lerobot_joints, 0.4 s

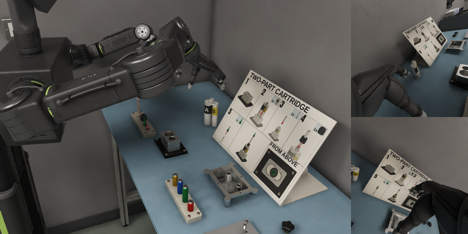R joints 111 14 -97 93 -106 81 -98, 543 39 307, 0 0 -100, 100 0 0, 81, tips 13 -10 103, 18 89 104, 3 89 105, -11 90 102, -24 88 86. L joints -1 65 18 104 89 -74 1, 458 401 193, -5 -34 -94, -98 22 -3, 81, tips 13 11 103, 20 -89 104, 5 -90 105, -9 -34 56, -18 -32 50. Torso joints 739. Camera 329 -943 772, 11 86 -50, 99 -12 0
{"right_j1.pos": 111.2, "right_j2.pos": 13.7, "right_j3.pos": -96.6, "right_j4.pos": 93.1, "right_j5.pos": -106.1, "right_j6.pos": 80.9, "right_j7.pos": -98.4, "right_grip.pos": 100, "right_thumb_x.pos": 12.5, "right_thumb_y.pos": -10.3, "right_thumb_z.pos": 103.3, "right_index_x.pos": 17.8, "right_index_y.pos": 89.0, "right_index_z.pos": 104.3, "right_middle_x.pos": 3.3, "right_middle_y.pos": 89.5, "right_middle_z.pos": 105.3, "right_ring_x.pos": -10.6, "right_ring_y.pos": 89.9, "right_ring_z.pos": 102.2, "right_little_x.pos": -23.7, "right_little_y.pos": 87.8, "right_little_z.pos": 85.8, "left_j1.pos": -0.9, "left_j2.pos": 64.9, "left_j3.pos": 18.3, "left_j4.pos": 104.5, "left_j5.pos": 88.9, "left_j6.pos": -73.8, "left_j7.pos": 1.0, "left_grip.pos": 100, "left_thumb_x.pos": 12.7, "left_thumb_y.pos": 10.6, "left_thumb_z.pos": 103.2, "left_index_x.pos": 19.8, "left_index_y.pos": -89.0, "left_index_z.pos": 104.3, "left_middle_x.pos": 5.3, "left_middle_y.pos": -89.5, "left_middle_z.pos": 105.2, "left_ring_x.pos": -8.5, "left_ring_y.pos": -33.7, "left_ring_z.pos": 55.6, "left_little_x.pos": -18.3, "left_little_y.pos": -32.5, "left_little_z.pos": 50.3, "t1.pos": 738.9}

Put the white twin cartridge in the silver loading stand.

{"right_j1.pos": 111.3, "right_j2.pos": 13.7, "right_j3.pos": -96.5, "right_j4.pos": 93.1, "right_j5.pos": -105.9, "right_j6.pos": 81.0, "right_j7.pos": -98.5, "right_grip.pos": 100, "right_thumb_x.pos": 12.5, "right_thumb_y.pos": -10.3, "right_thumb_z.pos": 103.3, "right_index_x.pos": 17.8, "right_index_y.pos": 89.0, "right_index_z.pos": 104.3, "right_middle_x.pos": 3.3, "right_middle_y.pos": 89.5, "right_middle_z.pos": 105.3, "right_ring_x.pos": -10.6, "right_ring_y.pos": 89.9, "right_ring_z.pos": 102.2, "right_little_x.pos": -23.7, "right_little_y.pos": 87.8, "right_little_z.pos": 85.8, "left_j1.pos": 29.1, "left_j2.pos": 58.3, "left_j3.pos": -14.8, "left_j4.pos": 91.6, "left_j5.pos": 90.9, "left_j6.pos": -70.5, "left_j7.pos": -10.3, "left_grip.pos": 100, "left_thumb_x.pos": 12.6, "left_thumb_y.pos": 10.4, "left_thumb_z.pos": 103.3, "left_index_x.pos": 19.9, "left_index_y.pos": -89.0, "left_index_z.pos": 104.3, "left_middle_x.pos": 4.8, "left_middle_y.pos": -89.6, "left_middle_z.pos": 105.2, "left_ring_x.pos": -8.5, "left_ring_y.pos": -33.8, "left_ring_z.pos": 55.5, "left_little_x.pos": -18.1, "left_little_y.pos": -32.3, "left_little_z.pos": 50.5, "t1.pos": 738.0}
